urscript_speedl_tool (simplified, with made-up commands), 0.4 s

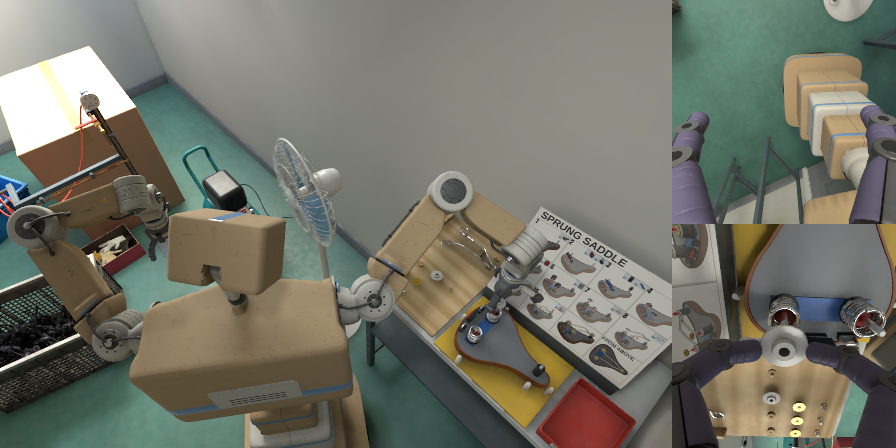R 390 1050 548, 0 100 0, -76 0 -65, 33, tips 0 -25 130, 0 25 131. L -528 939 682, 0 100 0, 99 0 13, 126, tips 0 75 146, 0 -74 147. Base. Camera 1203, -5 77 63, 100 7 0

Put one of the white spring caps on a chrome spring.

right: speedl(in_tool([0.007, 0.000, 0.025, 0.00, 0.00, 0.00]), a=5)
right: rq_move(218)
right: set_thumb([0.000, 0.000, 0.000])
right: set_index([0.000, 0.000, 0.000])
left: speedl(in_tool([0.002, 0.000, 0.000, 0.00, 0.00, 0.00]), a=5)
left: rq_move(0)
left: set_thumb([0.000, 0.000, 0.000])
left: set_index([0.000, 0.000, 0.000])
set_base([0.000, 0.000, 0.000])
